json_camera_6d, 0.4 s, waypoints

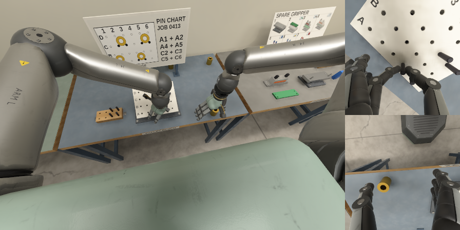R 209 -13 655, 0 49 87, -98 17 -9, 126, tips 0 -75 145, 23 74 147, 0 74 147, -23 74 147. L -73 -34 701, -11 14 98, 56 -81 18, 7, tips 0 14 145, 23 -78 145, 0 -10 147, -23 -78 145. Base. Camera 1511, 0 -49 -87
{"right": {"position": [0.209, -0.013, 0.655], "rotation": [0.196, 0.856, -0.478, -0.981, 0.171, -0.095], "gripper": 0.126, "thumb": [0.000, -0.075, 0.145], "index": [0.023, 0.074, 0.147], "middle": [0.000, 0.074, 0.147], "ring": [-0.023, 0.074, 0.147]}, "left": {"position": [-0.073, -0.034, 0.701], "rotation": [-0.822, -0.569, -0.011, 0.558, -0.810, 0.179], "gripper": 0.007, "thumb": [0.000, 0.014, 0.145], "index": [0.023, -0.078, 0.145], "middle": [0.000, -0.010, 0.147], "ring": [-0.023, -0.078, 0.145]}, "base": [0.000, 0.000, 0.000]}

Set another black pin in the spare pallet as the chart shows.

{"right": {"position": [0.209, -0.013, 0.655], "rotation": [0.196, 0.856, -0.478, -0.981, 0.171, -0.094], "gripper": 0.126, "thumb": [0.000, -0.075, 0.145], "index": [0.023, 0.074, 0.147], "middle": [0.000, 0.074, 0.147], "ring": [-0.023, 0.074, 0.147]}, "left": {"position": [-0.074, -0.034, 0.705], "rotation": [-0.823, -0.568, -0.011, 0.558, -0.811, 0.177], "gripper": 0.000, "thumb": [0.000, 0.007, 0.142], "index": [0.023, -0.078, 0.145], "middle": [0.000, 0.002, 0.142], "ring": [-0.023, -0.078, 0.145]}, "base": [0.000, 0.000, 0.000]}
